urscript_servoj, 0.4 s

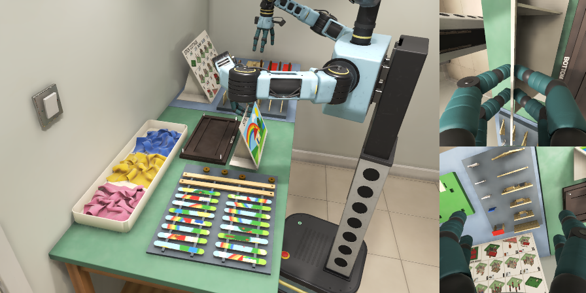R joints 91 48 -66 91 -89 115 134, 495 -253 320, 0 0 -100, 0 100 0, 112, tips 19 -66 131, 19 66 131, -19 66 131, -19 -66 131. L joints 94 41 -100 97 -62 91 70, 390 132 169, -45 -13 -88, 85 23 -47, 0, tips 19 6 130, 19 -6 130, -19 -7 131, -19 6 130. Torso joints 709. Base. Camera -69 1231 798, 39 -74 -56, -88 -48 2
servoj([1.5905, 0.8334, -1.1456, 1.5858, -1.5498, 2.0097, 2.3311]) # right
rq_move(0) # right
set_thumb([0.019, -0.066, 0.131]) # right
set_index([0.019, 0.066, 0.131]) # right
set_middle([-0.019, 0.066, 0.131]) # right
set_ring([-0.019, -0.066, 0.131]) # right
servoj([1.6356, 0.7138, -1.7497, 1.7003, -1.0776, 1.5897, 1.2200]) # left
rq_move(255) # left
set_thumb([0.019, 0.006, 0.130]) # left
set_index([0.019, -0.006, 0.130]) # left
set_middle([-0.019, -0.007, 0.131]) # left
set_ring([-0.019, 0.006, 0.130]) # left
set_torso([0.709])
set_base([0.000, 0.000, 0.0000])

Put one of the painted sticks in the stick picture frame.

servoj([1.6460, 0.7537, -1.7426, 1.8022, -1.0668, 1.5505, 1.3252]) # left
set_thumb([0.019, -0.013, 0.118]) # left
set_index([0.019, 0.024, 0.109]) # left
set_middle([-0.019, 0.024, 0.109]) # left
set_ring([-0.019, -0.024, 0.109]) # left
